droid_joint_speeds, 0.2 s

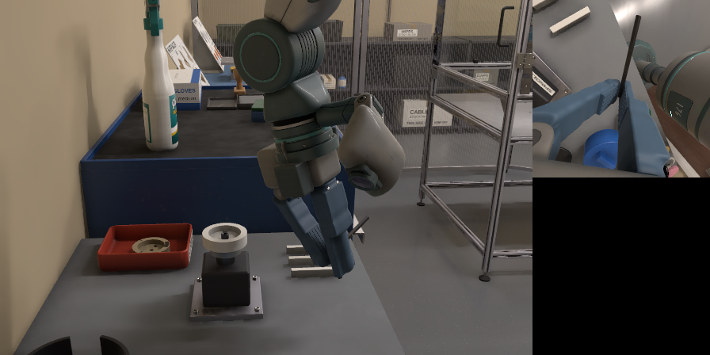R joints 29 32 118 -8 47 -82, 374 -218 88, -29 4 -96, -82 50 27, 4. Torso joints 228. Camera 354 342 392, 17 -92 -34, -98 -18 0

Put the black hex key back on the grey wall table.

[0.02, 0.05, 0.10, -0.07, -0.01, -1.56, 1.00, 0.000]
